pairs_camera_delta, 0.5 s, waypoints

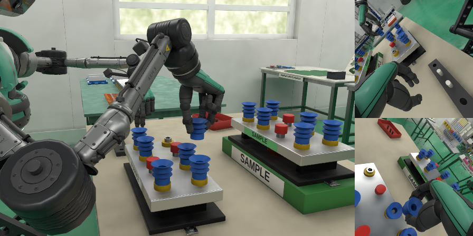R 44 15 707, -1 97 25, 68 -18 71, 30, tips 14 23 124, 23 67 125, 5 68 125, -10 43 56, -22 42 51. L -131 16 1082, 4 98 19, -25 -17 95, 24, tips 15 -27 124, 24 -66 126, 6 -66 125, -10 -40 66, -21 -39 59. Base. Camera 373, 0 -97 -26

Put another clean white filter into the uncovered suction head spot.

R: position x=+0 y=+0 z=+0 grip=-15 thumb thumb_x=+3 thumb_y=+36 thumb_z=-13 index index_x=-2 index_y=-21 index_z=-8 middle middle_x=+0 middle_y=-18 middle_z=-7 ring ring_x=+0 ring_y=+0 ring_z=+0 little little_x=+1 little_y=-1 little_z=+0 | L: position x=-73 y=+22 z=+0 rotation rx=+0.3 ry=+15.0 rz=+5.7 grip=+1 thumb thumb_x=+0 thumb_y=+0 thumb_z=+1 index index_x=+0 index_y=+0 index_z=+0 middle middle_x=+0 middle_y=-1 middle_z=+0 ring ring_x=+0 ring_y=+0 ring_z=+0 little little_x=+0 little_y=+0 little_z=+0 | base forward=+0 left=+0 turn_left=+0.0
